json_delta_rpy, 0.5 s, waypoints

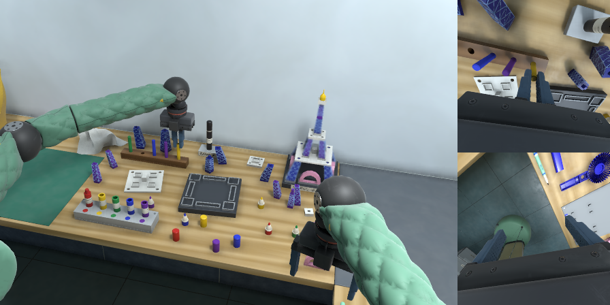R 537 -442 1049, 0 0 -100, 0 -100 0, 110. L 1012 234 890, 0 0 -100, 27 -96 0, 11. Base. Camera -110 -560 1767, 74 39 -55, 48 -87 3

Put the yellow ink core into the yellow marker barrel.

{"right": {"position": {"x": 0.2, "y": 0.1, "z": -0.1}}, "left": {"position": {"x": -3.5, "y": 0.1, "z": 46.7}, "rotation": {"roll": -0.1, "pitch": -0.1, "yaw": 0.0}, "grip": 0.00}}
